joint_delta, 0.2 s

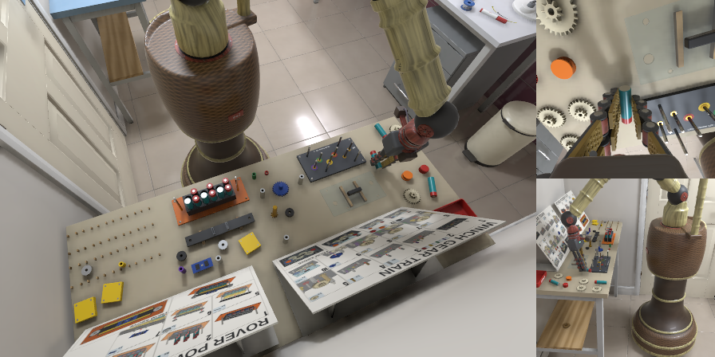R joints -19 47 17 73 12 53 37, 635 260 42, -21 10 -97, -43 -90 0, 17. Torso joints 248. Base. Camera 812 -298 774, -38 29 -88, 57 82 2

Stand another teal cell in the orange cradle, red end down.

R500450490522493533500483 B500500500
